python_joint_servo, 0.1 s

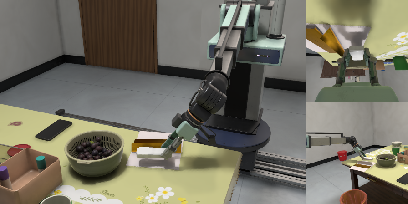R joints -4 81 163 154 -36 -73 82, 860 -74 54, 20 -56 -81, 94 34 -1, 38. Torso joints 405. Camera 1691 247 637, -83 -36 -42, -39 92 -2
arm.servo_j([-0.068, 1.406, 0.163, 0.154, -0.635, -1.277, 1.433])
arm.gripper.move(0.038)
torso.move(0.405)

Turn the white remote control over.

arm.servo_j([-0.082, 1.467, 0.158, 0.149, -0.678, -1.321, 1.204])
arm.gripper.move(0.036)
